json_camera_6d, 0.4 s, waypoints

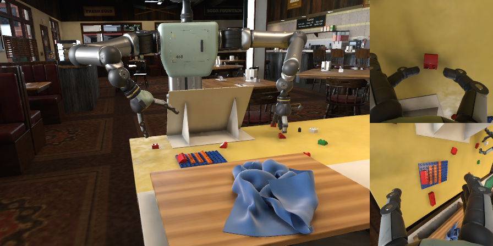R -98 -5 1086, 60 69 40, 75 -66 3, 126, tips 0 -75 145, 23 74 147, 0 74 147, -23 74 147. L 484 41 1371, 3 97 26, -10 26 -96, 44, tips 0 32 129, 23 -103 129, 0 -30 131, -23 -100 132. Base. Camera 450, -3 -96 -26
{"right": {"position": [-0.098, -0.005, 1.086], "rotation": [-0.281, -0.283, 0.917, 0.749, -0.662, 0.025], "gripper": 0.126, "thumb": [0.000, -0.075, 0.145], "index": [0.023, 0.074, 0.147], "middle": [0.000, 0.074, 0.147], "ring": [-0.023, 0.074, 0.147]}, "left": {"position": [0.484, 0.041, 1.371], "rotation": [0.994, -0.002, -0.108, -0.103, 0.261, -0.960], "gripper": 0.044, "thumb": [0.000, 0.032, 0.129], "index": [0.023, -0.103, 0.129], "middle": [0.000, -0.030, 0.131], "ring": [-0.023, -0.100, 0.132]}, "base": [0.000, 0.000, 0.000]}

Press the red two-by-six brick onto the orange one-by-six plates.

{"right": {"position": [-0.025, 0.032, 1.048], "rotation": [-0.343, -0.316, 0.885, 0.891, -0.408, 0.199], "gripper": 0.126, "thumb": [0.000, -0.075, 0.145], "index": [0.023, 0.074, 0.147], "middle": [0.000, 0.074, 0.147], "ring": [-0.023, 0.074, 0.147]}, "left": {"position": [0.485, 0.041, 1.371], "rotation": [0.994, -0.001, -0.107, -0.103, 0.260, -0.960], "gripper": 0.044, "thumb": [0.000, 0.032, 0.130], "index": [0.023, -0.103, 0.129], "middle": [0.000, -0.031, 0.131], "ring": [-0.023, -0.104, 0.128]}, "base": [0.000, 0.000, -0.001]}
